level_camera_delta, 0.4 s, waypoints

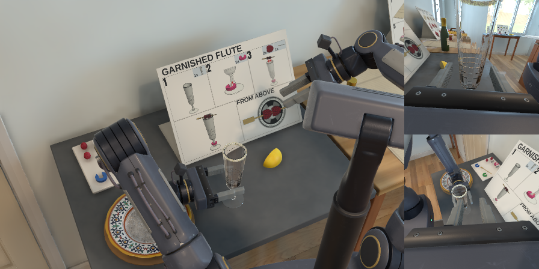R 189 824 906, -82 57 -6, -7 0 100, 31. L 65 1060 843, 96 0 28, 28 0 -96, 72. Base. Camera 1150, -1 72 69, 100 2 0

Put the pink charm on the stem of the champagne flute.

R500500500 L447497498501500509500 B500500500
